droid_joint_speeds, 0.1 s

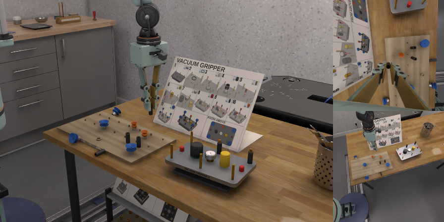R joints -40 51 111 0 17 53, 582 471 130, 1 1 -100, -21 -98 -1, 15. Torso joints 252. Base. Camera 1532 -523 650, -61 70 -37, 75 66 0

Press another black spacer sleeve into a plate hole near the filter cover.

[0.15, -0.13, -0.19, 0.00, 0.32, -0.15, 0.96, 0.000, 0.000, 0.000, 0.00]
